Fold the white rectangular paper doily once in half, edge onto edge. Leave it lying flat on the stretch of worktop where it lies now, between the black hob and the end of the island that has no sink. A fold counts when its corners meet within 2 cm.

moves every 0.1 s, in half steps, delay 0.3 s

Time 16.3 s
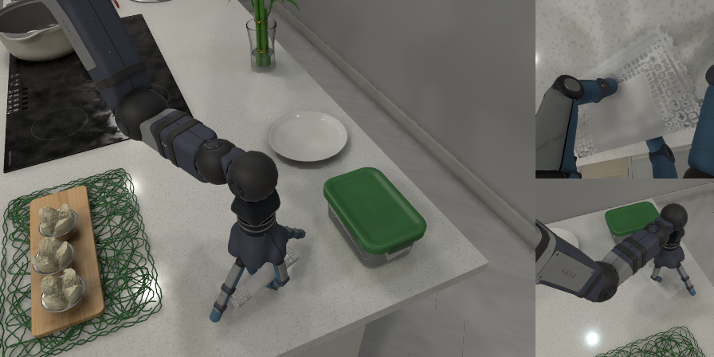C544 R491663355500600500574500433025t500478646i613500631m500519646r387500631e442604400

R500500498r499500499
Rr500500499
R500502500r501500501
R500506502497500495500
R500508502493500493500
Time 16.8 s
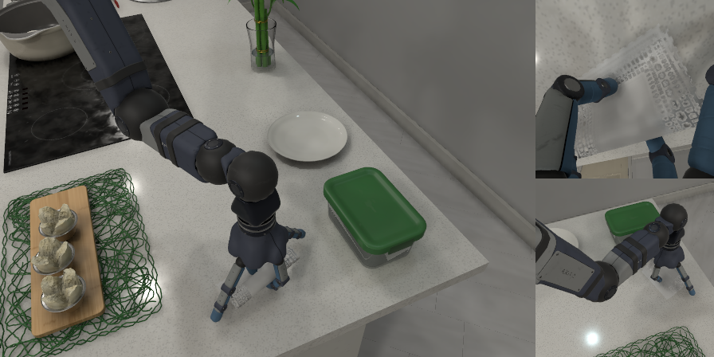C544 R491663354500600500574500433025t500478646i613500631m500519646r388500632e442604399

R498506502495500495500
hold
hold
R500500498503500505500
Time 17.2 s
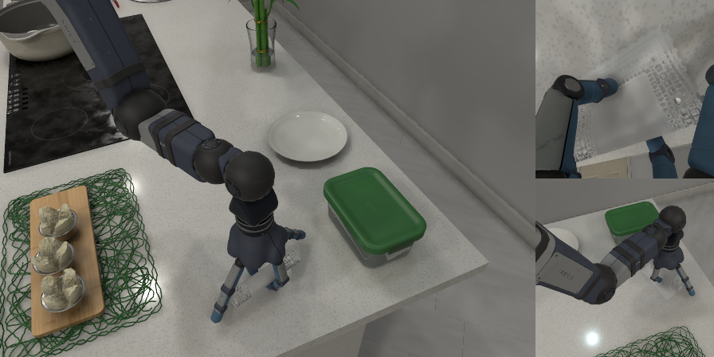C544 R491663355503600498574496433024t500479646i613500631m500519646r389500632e440605401

R502496498507500507500
R502494498505500505500
hold
hold
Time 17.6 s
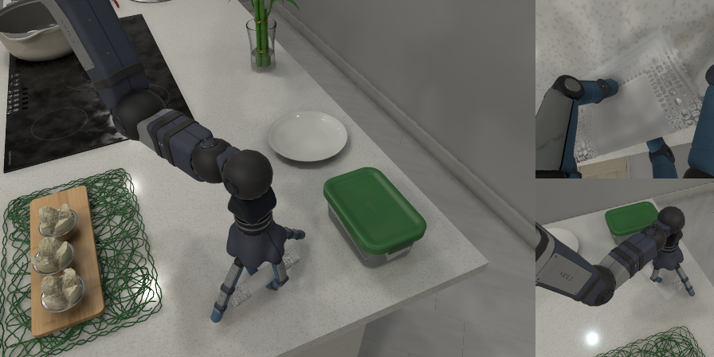C544 R491663355502600498574497433024t500479646i613500631m500519646r389500633e440605401

hold
R498500500t500501500i499500501m500498499r501500501
R498500502i498500502m500497499r503500502
hold
R498500502t500501500i498500502r503500502
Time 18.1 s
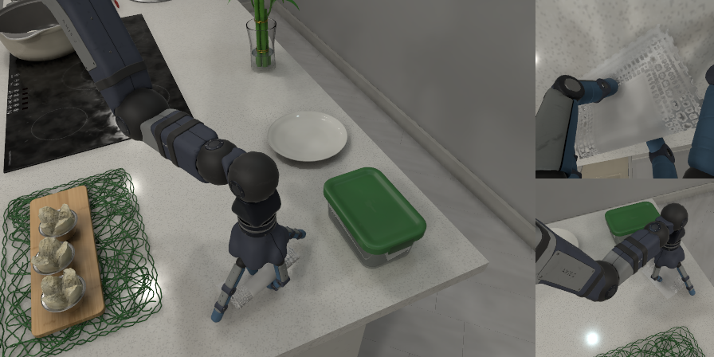C544 R491663354500600500574500433024t500479646i613500631m500519646r389500633e442604399

Rr502500502
R500502502m500499500r502500502
R500506502497500495500t500501500
R500508502493500493500m500499500r500500499
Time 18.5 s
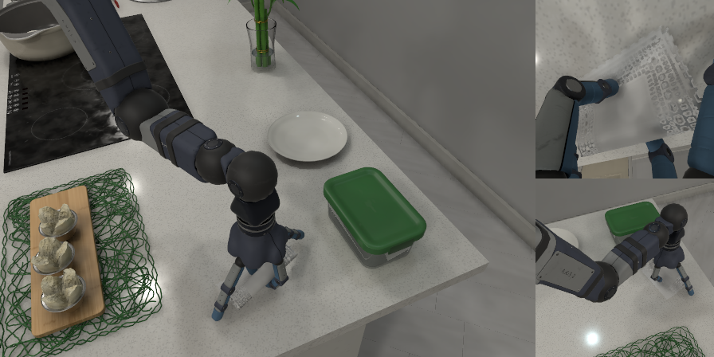C544 R491663355500600500574500433021t500480646i610500633m500517645r393500635e441604400

R498506502495500495500r499500499
Rm500499500r501500500
R500504498498500498500
Rm500499500
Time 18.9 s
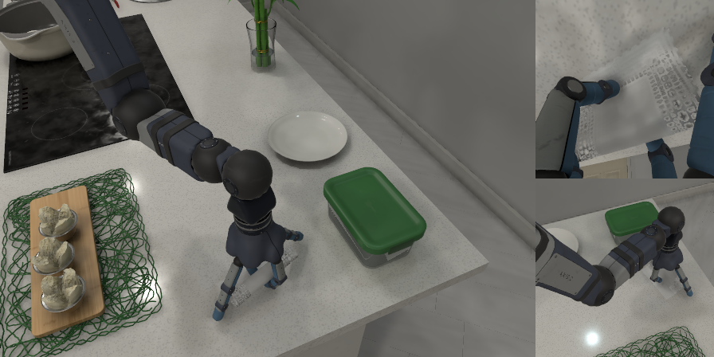C544 R491663355503600497574496433019t500481645i609500634m500516645r395500636e440606401

Rt500500501
Rt500499501
R500502500496500497500t500484506i501500499m500515506r497500498
R502502498495500495500t500458507i504500497m500547507r494500496
R505504497495500495500t500439503m500565501r491500493
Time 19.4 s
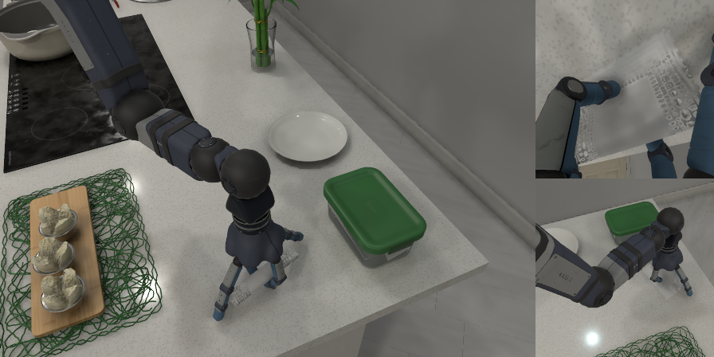C544 R491663355504600497574495433017t500482645i609500634m500515645r396500637e439606402

R503508496t500442499m500554495r493500494
R500518500500500498500t500446490i504500497m500530493r495500496
R502520498t500461485
R507512493496500497500t500476487
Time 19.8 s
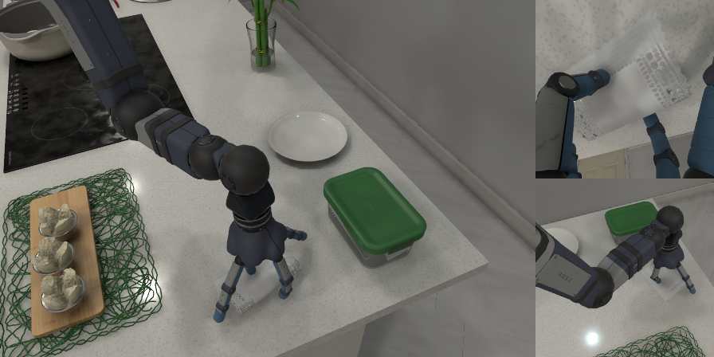C544 R493661353507600493574490433081t500458652i611500632m500556654r390500633e439606402

R510502489t500490493
R512496490493500493500t500502501
R511494492492500489500t500514508i502500498
R507492493488500486500t500516509
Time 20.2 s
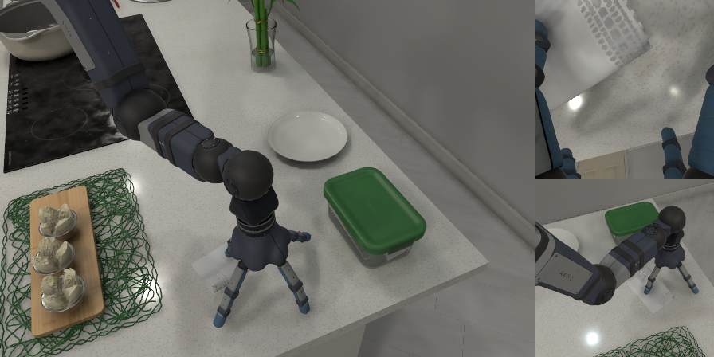C544 R494663352507600494574491433150t500399639i613500630m500585647r385500629e440605401

R510490491484500483500t500517509
R510494491486500486500t500516508
R510498491488500488500t500517508
R512500490489500490500t500517507
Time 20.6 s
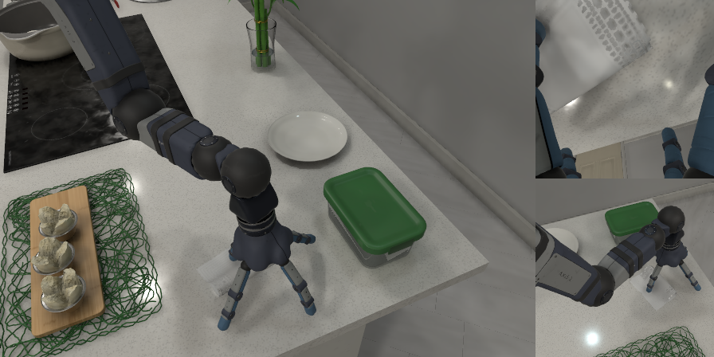C544 R496661350513599489573483434150t500402640i613500631m500586647r385500629e439606402

R511502492491500490500t500516506
R512500490490500488500t500515505
R510498491488500488500t500512504
R507494493484500483500
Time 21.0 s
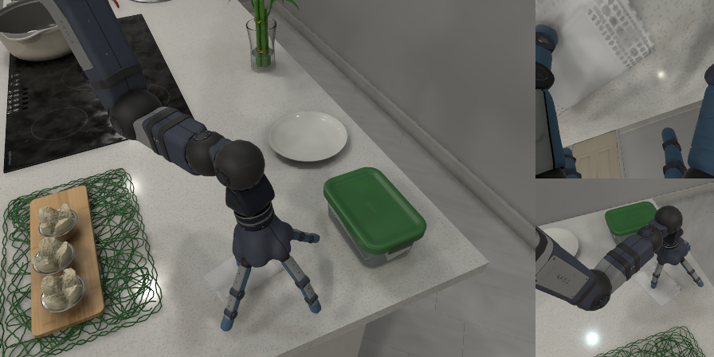C544 R498659348518597484572476435150t500410645i613500631m500586647r385500629e438607403

R507490495481500479500t500506502
R500488502478500476500t500502501
R497486504476500474500t500499500
R490486509476500474500t500497499
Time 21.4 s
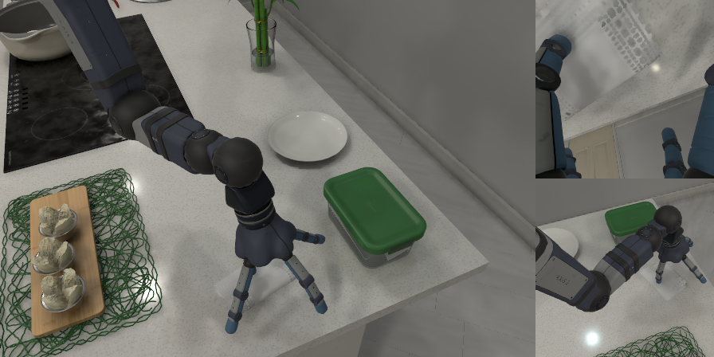C544 R500657346524595478570467436148t500421649i613500631m500586647r385500629e436608404

R490488509478500476500t500496498
R493494507486500484500t500496498
Rt500494498
R500502500t500494498
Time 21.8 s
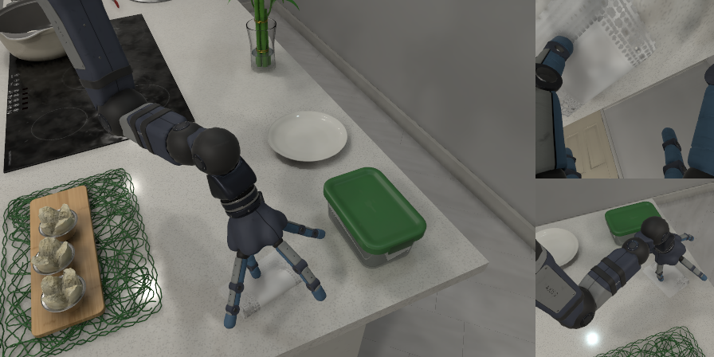C544 R500653346539585465563447443148t500421650i613500631m500586647r385500629e427611413

Rt500494498
hold
Ri498500501r504500503
Rt500496499i489500508r513500510
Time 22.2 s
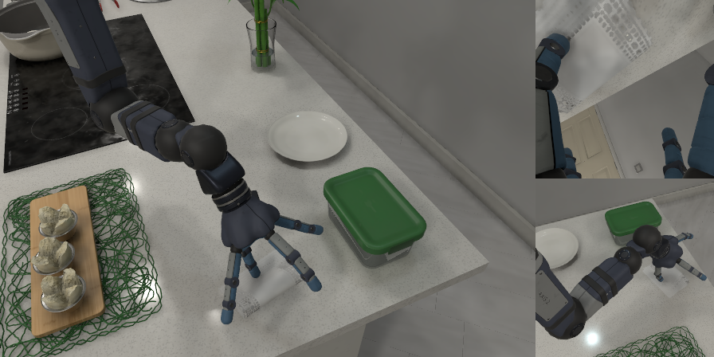C544 R500651347545580460559440446150t500418648i613500631m500586647r385500629e423613416

Ri480500513r522500514
Ri479500511r524500514
hold
hold
Rt500496498
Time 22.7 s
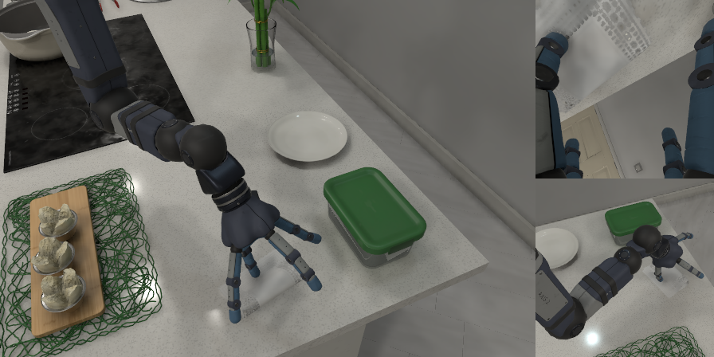C544 R500651347545580460559440446150t500417648i595500644m500586647r401500641e423613416

Rt500495498
R497506504t500497498i498500500m500498500r502500500
R491504507495502493500t500502499i495500500m500495500r506500500
R482504509492506487500t500505499i492500500m500492500r508500500
R480506511492508485500t500508500i490500500m500490500r510500500
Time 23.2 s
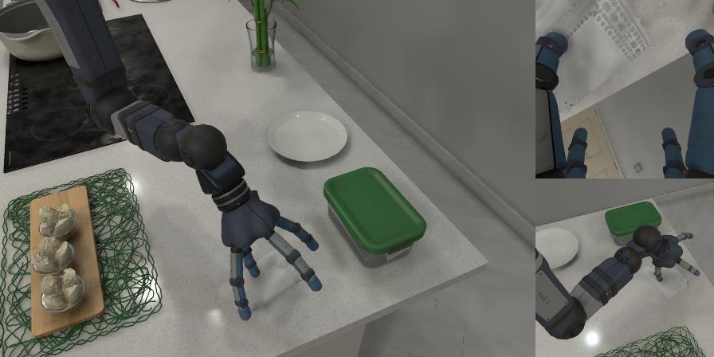C544 R500651347545580460559440446150t500417648i586500647m500586647r414500647e423613416

R483506507492508485500t500508500i490500500m500490500r510500500
R485506508492506485500t500506500i490500500m500490500r510500500
R485506508492506485500t500505499i490500499m500490499r510500499
R485506508494506487500t500504500i489500500m500490500r510500500
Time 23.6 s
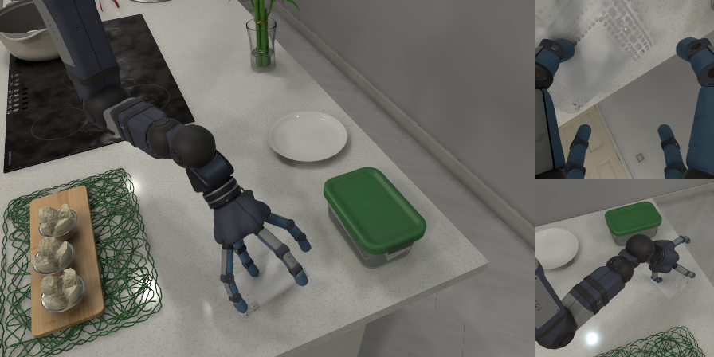C544 R497651348549574455552433447133t500426647i575500647m500575647r425500647e418613421

R487508508496506487500t500505500i496500500m500496500r504500500
R489508506498506489500t500505500i496500500m500496500r504500500
R489510506499506492500t500494500r502500500
Rt500493500i496500500m500496500r503500500
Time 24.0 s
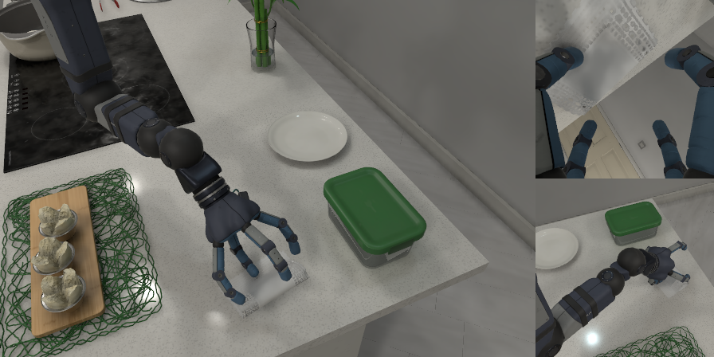C544 R494652350554567449542426448112t500435647i563500647m500563647r437500647e412614427

R498506502t500494499i495500500m500496500r504500500
R500508500504500503500t500495499m500496500r504500500
R502508498507500507500t500496499i496500500m500496500r504500500
R505508497512500512500t500499500i503500500m500502500r498500500
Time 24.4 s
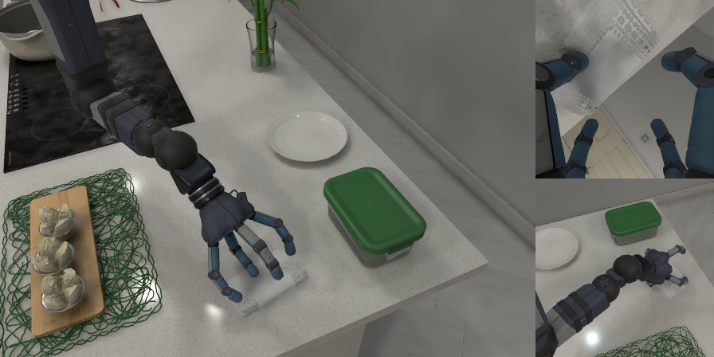C544 R492652350556564447537424447104t500440648i560500647m500560646r439500647e408613430

R507510495516500517500t500498500
R510512491521500522500
R512514490524500526500t500496500r499500500
R512514488526500529500t500494500
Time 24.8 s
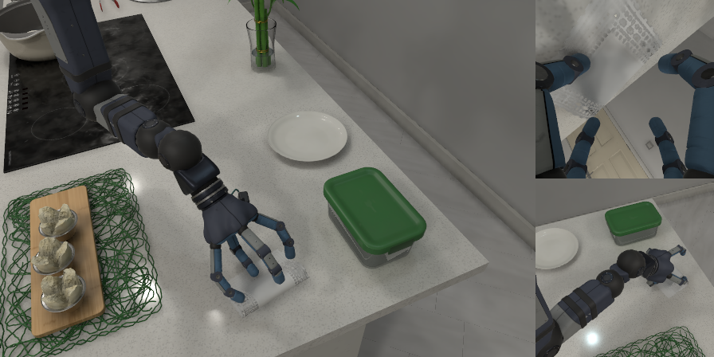C544 R493654350552570451541430442099t500443647i558500647m500558647r442500647e411614427

R510516489526500529500
R510518491528500529500t500493500
R508520491528500529500t500493500
R508520491526500529500t500492500
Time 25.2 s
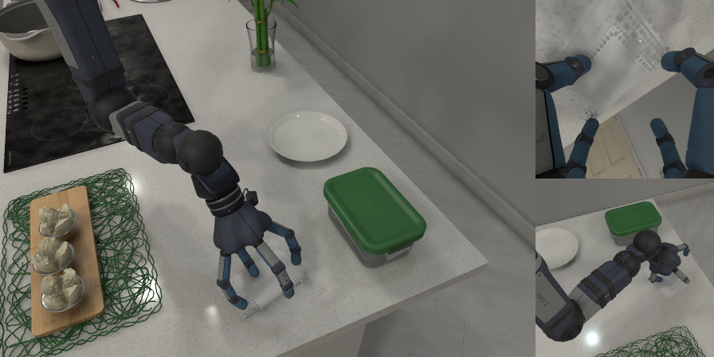C544 R495656348537586464552449432100t500443647i560500646m500560646r440500647e422613417

R505522495526500527500
R503522496524500526500t500493500
R503522496522500524500t500493500
R502518498519500519500
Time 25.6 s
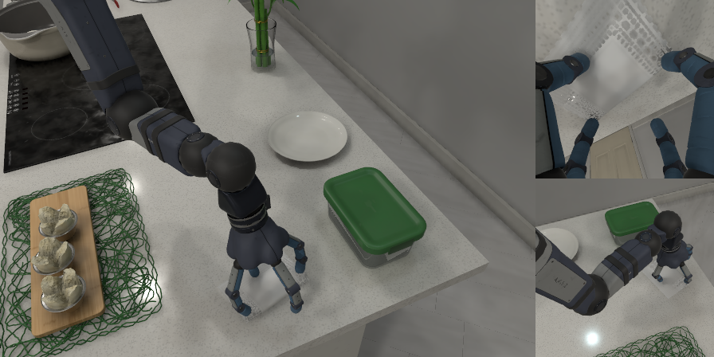C544 R496660346519597483560475424102t500441646i560500646m500560646r440500647e435608405

R502514498514498514500
Rt500497500i500502500r499503500
R500504500t500499500
Rt500504500
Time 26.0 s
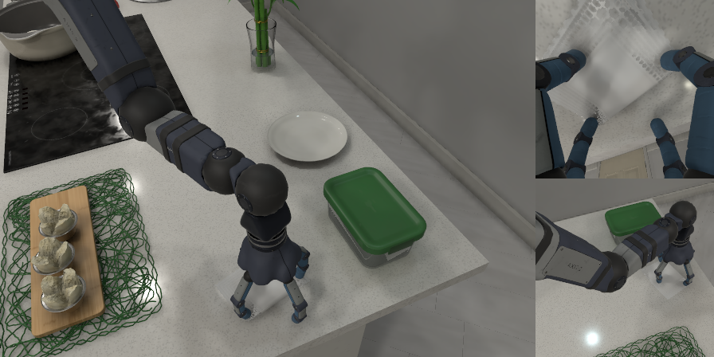C544 R497663346502600498562497422107t500437647i560499646m500560646r440498647e446601394

Rt500505500
R500502500
R500492500i500500501
R500478500
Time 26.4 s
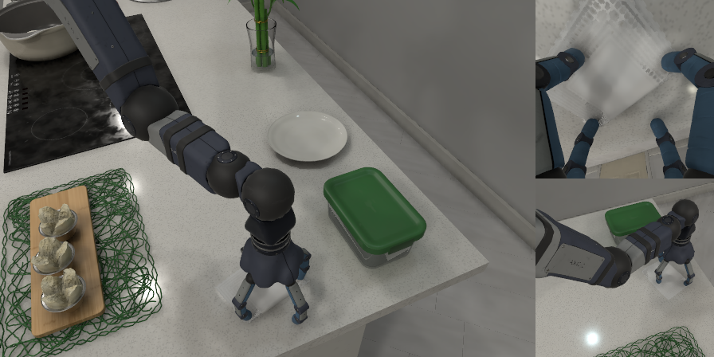C544 R497663346500600499563499422107t500437647i560500646m500560646r440500646e448599392

R500462500t500501500
R500454500r500499500
R500468500
hold
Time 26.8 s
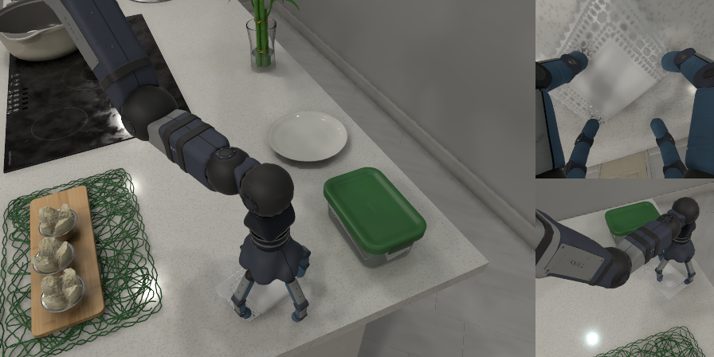C544 R496660346501600499563499422104t500439647i560500647m500560646r440501646e447599393

hold
hold
hold
hold
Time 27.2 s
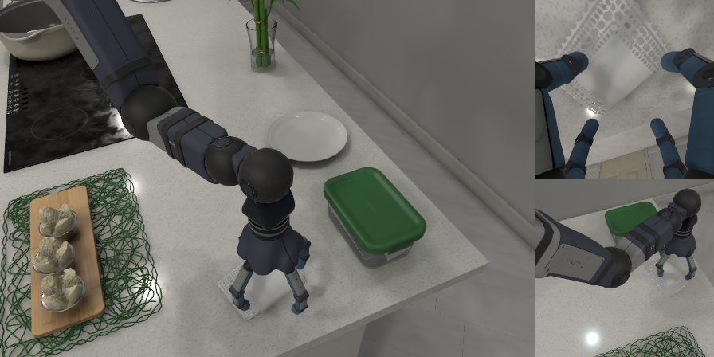C544 R496655346501600499563499422104t500440647i560500647m500560646r440500646e448599393

hold
R502496498491502490500t500503500i498500499m500496500r504500500
R503492496483502481500t500506500i494500499m500495500r507500500
R498500502479500478500t500509500i491500500m500495500r505500500
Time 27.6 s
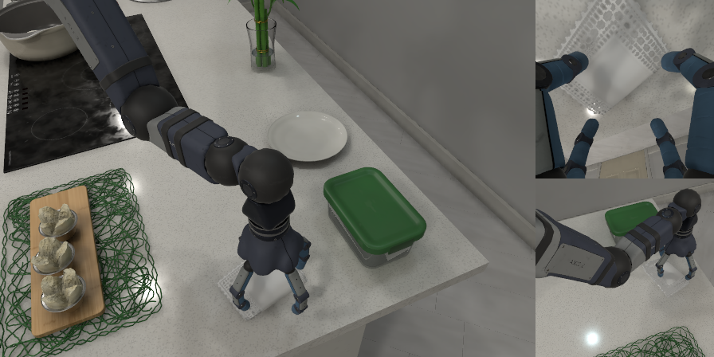C544 R496655346501600499563499422104t500440647i560500647m500560646r440500646e448599393

R496508501477500478500t500503500i495500500m500495500r505500500
R493518505479500478500t500504500i495500500m500495500r505500500
R495522505481500479500t500501500i498500500m500498500r502500500
R497522506486500486500t500502500m500499500r501500500
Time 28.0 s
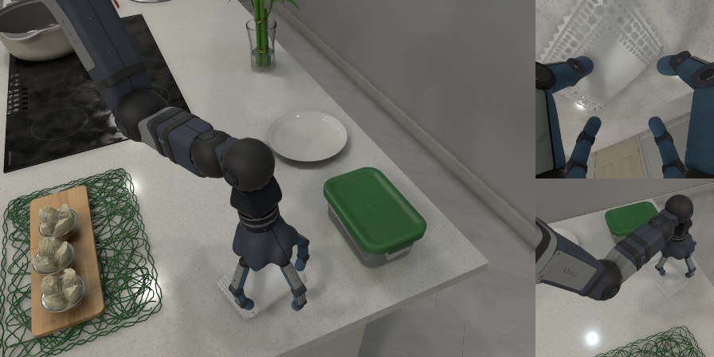C544 R497654346513598487561482423092t500447647i553500647m500555646r445500646e442603398

R498520502
R503516496505500507500t500501500i498500500m500498500r502500500
R505514495516500517500i499500500m500499500r501500500
R507516493522500524500t500501500i498500500m500498500r502500500
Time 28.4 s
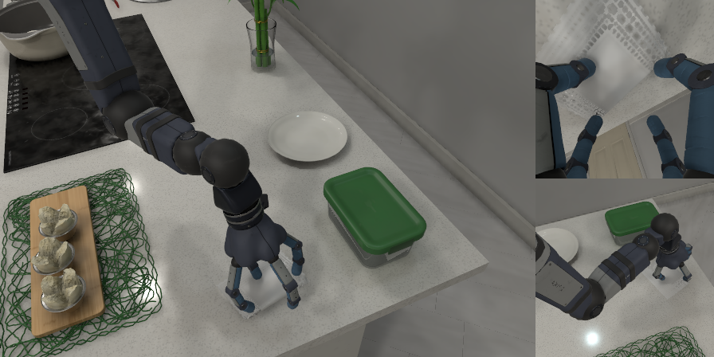C544 R496659346525594476558466426087t500449647i551500647m500552646r448500646e433609407

R505518495526500527500
R505516495524500524500m500498500r502500500
R503514496519500521500i498500500
R500508498510500512500
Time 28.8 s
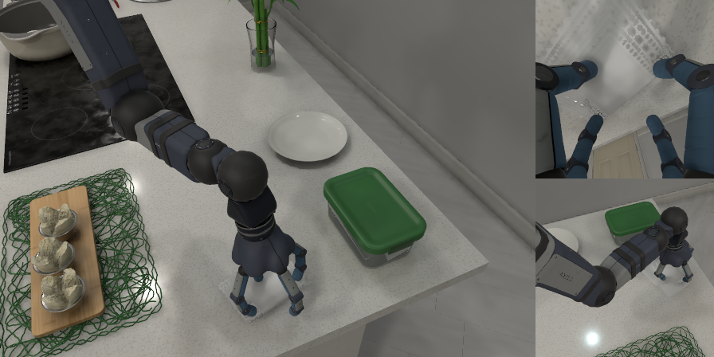C544 R497662346513598488561483423083t500451646i550500647m500551646r449500647e439605401

R500504500t500500501
hold
hold
Rt500501500m500499500r502500500
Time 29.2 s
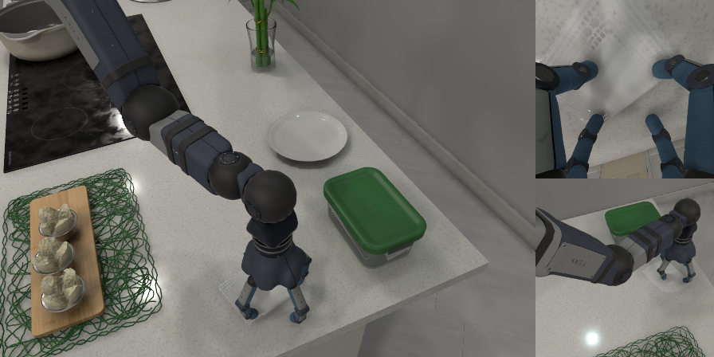C544 R497663345501600499562499422081t500452646i549501647m500549647r450500646e448598392

hold
hold
hold
hold
R498490502
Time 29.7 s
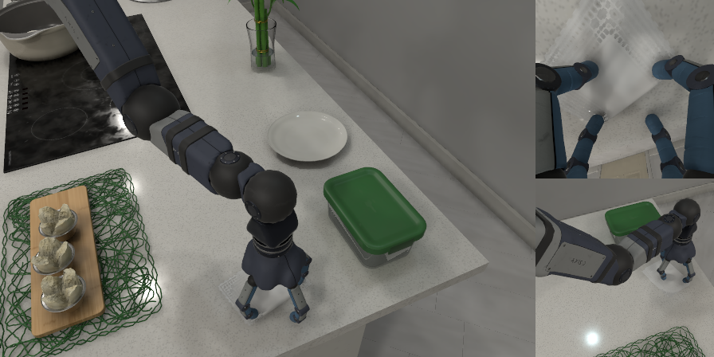C544 R497663345501600499562499422080t500452647i549501647m500549647r450500646e449598392

R498474502
R500458500500500500500i499499500
R502450500t500501500i499499500m500499500
R500466500t500497500i502500500m500501500r498500500
R500502500
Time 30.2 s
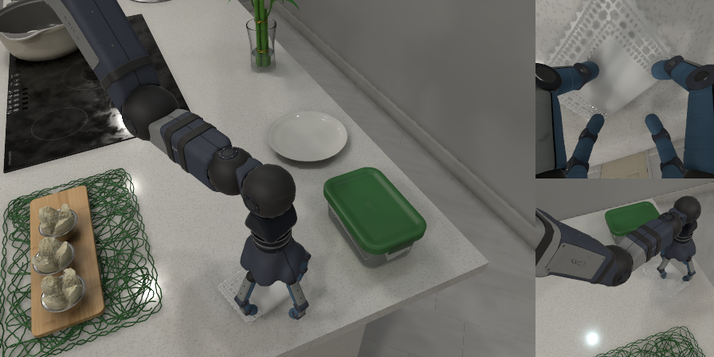C544 R497660345501600499562499422080t500453647i548500647m500549647r451500646e448598392

hold
Rm500501500
hold
hold
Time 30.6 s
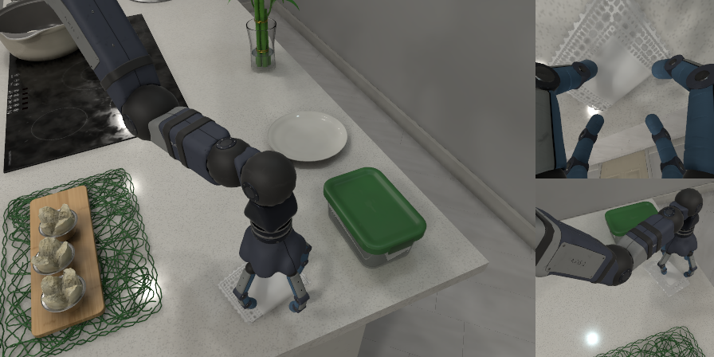C544 R497656345500600500562499422082t500451647i549500647m500549647r450500646e448598392

hold
R500494500
R500488500
R500490500
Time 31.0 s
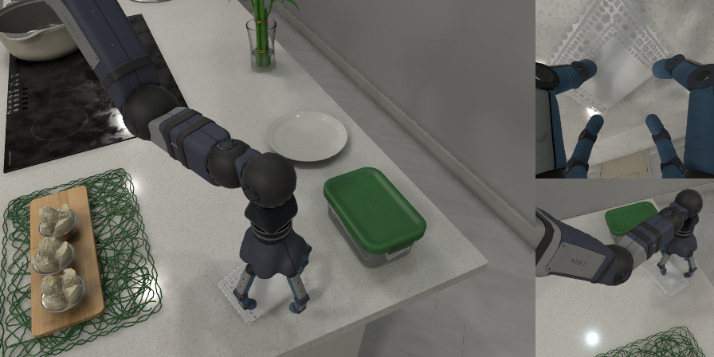C544 R497656345500600500562499422083t500450647i549500647m500549647r450500646e449598392

R500496500
hold
hold
R498502502502484500500t500504500i497500500m500497500r503500500
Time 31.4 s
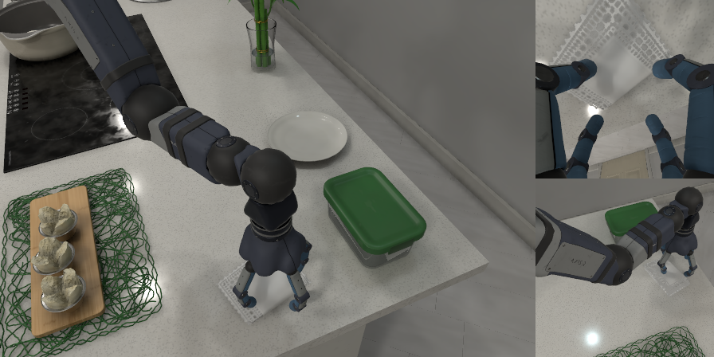C544 R497654345501600500562499422083t500450647i549500647m500550647r450500646e449598392

R497504504506468501500t500507500i493500500m500493500r507500500
R495506505510450504500t500510500i490500500m500490500r510500500
R495506505510438504500t500511500i489500500m500489500r511500500
R493508505512432504500t500511500i488500500m500488500r512500500
R493508507511434506500t500505500i490500500m500490500r511500500
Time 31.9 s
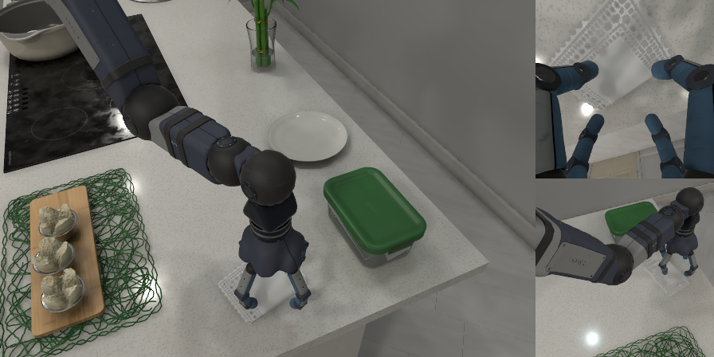C544 R497654346500600502571501429077t500454647i547500647m500547647r452500646e449598391

R495506505510444504500t500505500i495500500m500495500r505500500
R495506505508458503500t500502500i499500500m500499500
R500502502504478501500t500502500i499500500m500499500r501500500
R500500500t500502500i498500500
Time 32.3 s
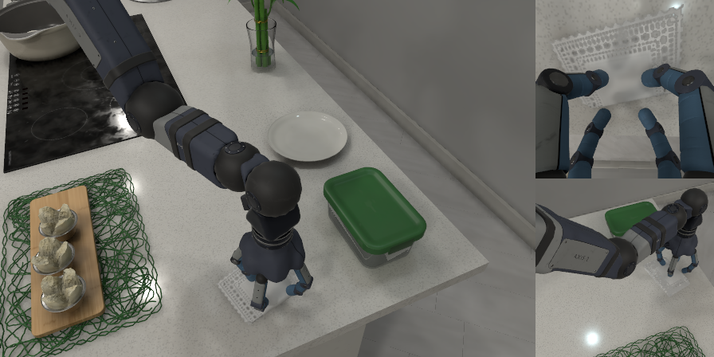C544 R495656347495599509595508470052t500466647i533500647m500534647r466500646e451595389

Rm500498500
Rr501500500
R500502500t500501500i499500500
R500512500r501500500
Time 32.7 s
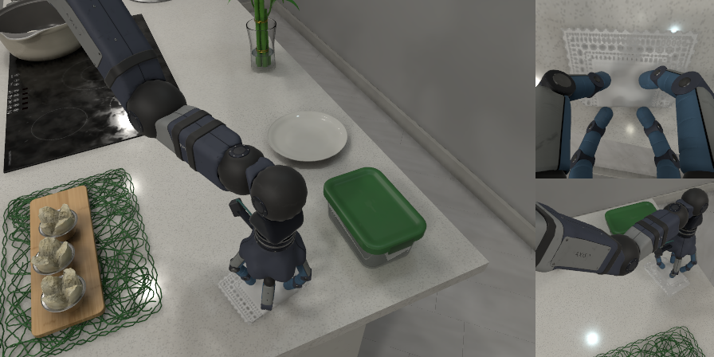C544 R495657348492599511599509489047t500469647i531500647m500532647r468500646e452594388

R500524500
R500524500
R500520500
R500516500
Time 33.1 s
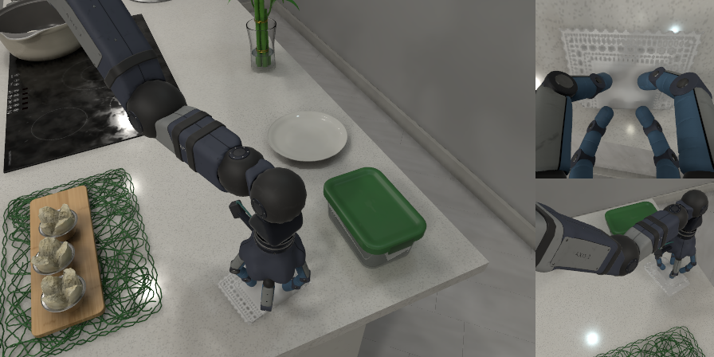C544 R495658348492599511599509489044t500470647i530500647m500530647r469500646e452594388

R500512500
R500508500
hold
Rr499501501
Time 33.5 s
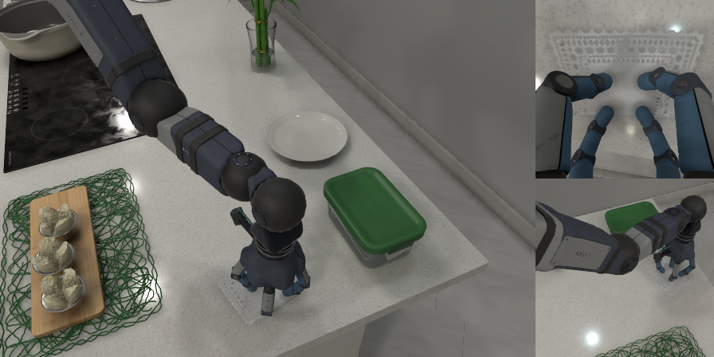C544 R495662348492599511599509489044t500470647i530500647m500530647r470500646e453594388

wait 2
Rr498502501
R498500500m499501501
R498490500
R498476502m499501501
R492460511
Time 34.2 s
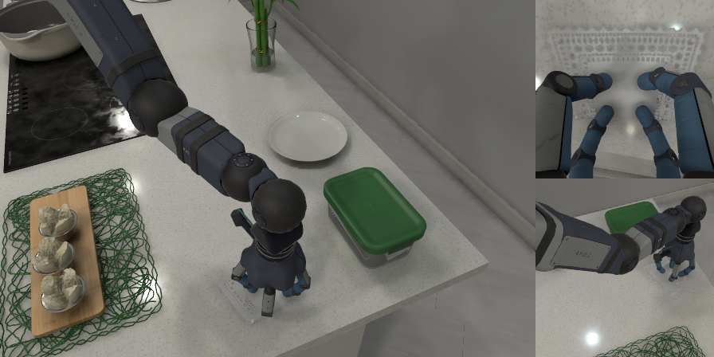C544 R495663348492599510599509489043t500470647i530500647m501529646r471499646e453594388

R487454516r500499500
R490470513m500499499
R497488506
R500498502r501500500
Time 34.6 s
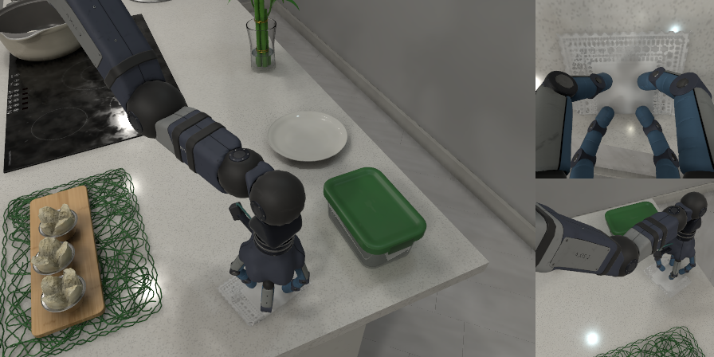C544 R494658349492599510599509489044t500470647i530500647m500531647r469501647e452595389

hold
R500498500498500500500t500498500i502500500m500502500r499500500
R500482500493500495500t500495500i505500500m500505500r495500500
R500466500485500490500t500492500i508500500m500508500r492500500
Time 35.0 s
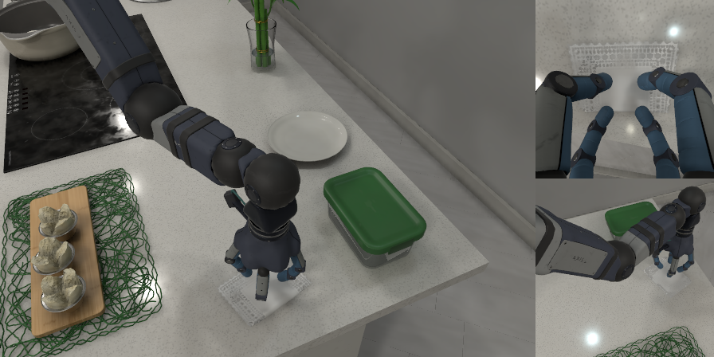C544 R493654350492599511599509489043t500470647i530500647m500529646r470500647e450596390

R498456502480500485500t500490500i510500500m500510500r490500500
R498450502479500482500t500489500i511500500m500511500r489500500
R498450502479500482500t500489500i512500500m500512500r489500500
R500454502480500485500t500489500i512500500m500512500r488500499
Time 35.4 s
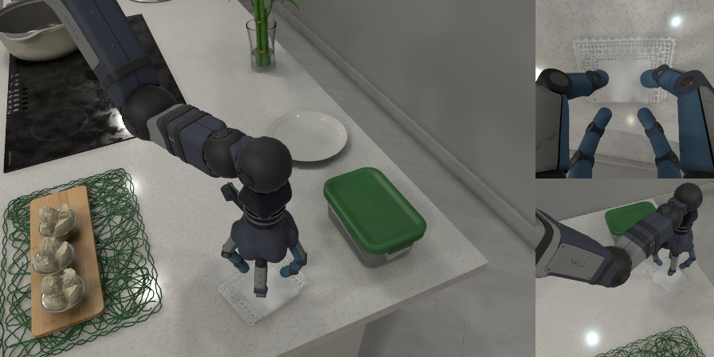C544 R493649350497600503599503488055t500464647i535500647m500535646r464500647e448599393

R500472502487500490500t500489500i512500500m500512500r488500500
Rt500489500i512500500m500512500r488500500
Rt500489500i512500500m500512500r488500500
Rt500489500i512500500m500512500r489500500
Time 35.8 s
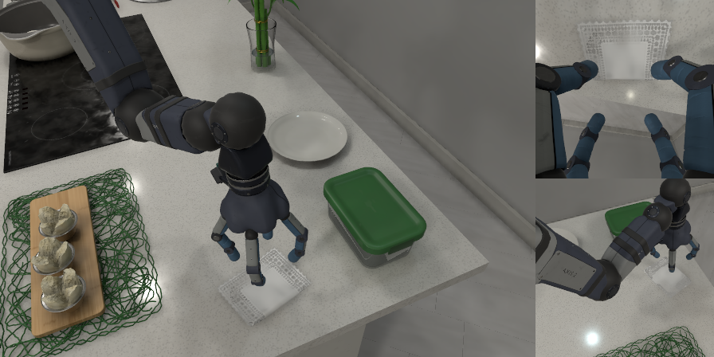C544 R493639350510599488599489489083t500450647i549500647m500549647r451500647e442604398

Rt500489500i511500500m500511500r489500500
Rt500489500i511500500m500511500r489500500
Rt500489500i511500500m500511500r488500500
Rt500488499i512500499m500512499r488500499
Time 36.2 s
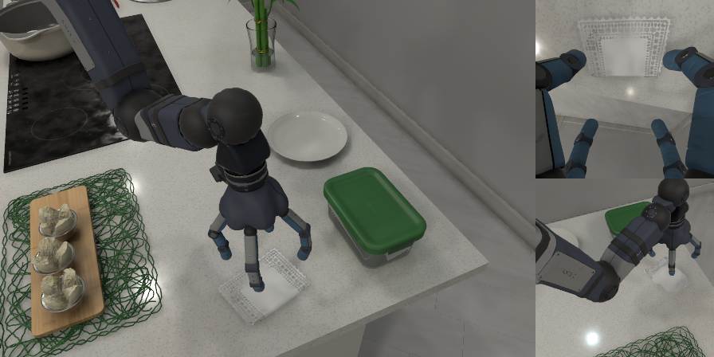C544 R493638350510599487599488489112t500436647i564500647m500564647r437500647e441604399

Rt500490499i511500499m500511499r489500499
Rt500491500i510500500m500510500r490500500
Rt500495500r494500500
hold
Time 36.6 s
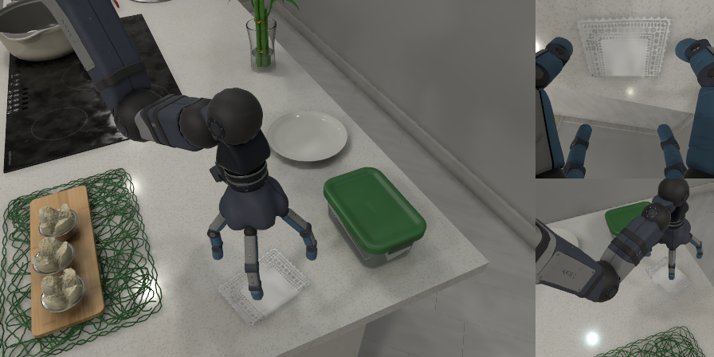C544 R493638350510599487599488489141t500421647i578500647m500578647r422500647e441604399

hold
hold
hold
hold
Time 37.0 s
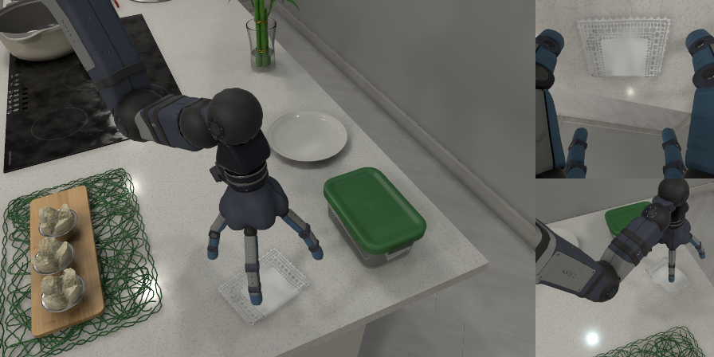C544 R493638350510599487599488489150t500414646i586500647m500586647r414500647e441604399

hold
hold
hold
hold
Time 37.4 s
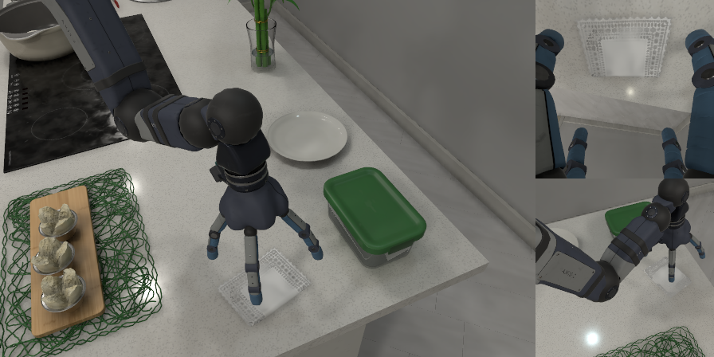C544 R493638350510599487599488489150t500414646i586500647m500586647r414500647e441604399

hold
hold
